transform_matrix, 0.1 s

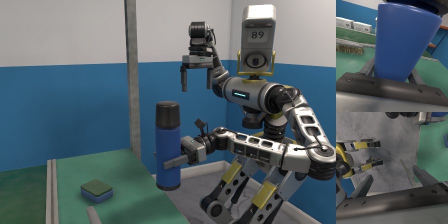R 352 44 322, 0 0 -100, 99 16 0, 110. L 576 238 143, 98 -2 -18, -2 -100 0, 73. Camera 854 935 476, -38 -89 -24, -92 39 -1
right matrix: -0.162 0.987 0.000 0.352 0.987 0.162 0.002 0.044 0.002 0.000 -1.000 0.322; gripper: 0.110
left matrix: 0.179 -0.016 0.984 0.576 -0.006 -1.000 -0.015 0.238 0.984 -0.003 -0.179 0.143; gripper: 0.073

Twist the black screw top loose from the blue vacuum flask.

right matrix: -0.110 0.994 0.000 0.367 0.994 0.110 0.002 0.036 0.002 0.000 -1.000 0.322
left matrix: 0.179 0.036 0.983 0.546 0.004 -0.999 0.036 0.195 0.984 -0.003 -0.179 0.140; gripper: 0.062
